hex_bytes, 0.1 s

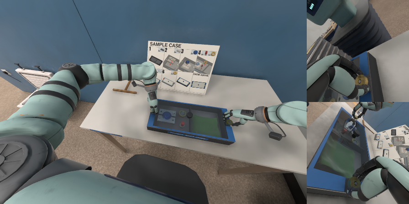R 368 476 221, 0 100 0, -77 0 64, 22, tips 13 21 104, 17 55 105, 3 56 106. L -15 476 300, 0 100 -1, -30 1 95, 22, tips 14 -21 104, 18 -55 105, 3 -56 106. Base. Head 14 49. Camera 1400, -2 80 59, 100 2 0

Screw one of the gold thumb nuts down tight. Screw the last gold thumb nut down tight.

7F87FD80180080090BE8A8008008008008008008008008008057F97FD7F07FC8F0EB8800800800800800800800800800800800800800800
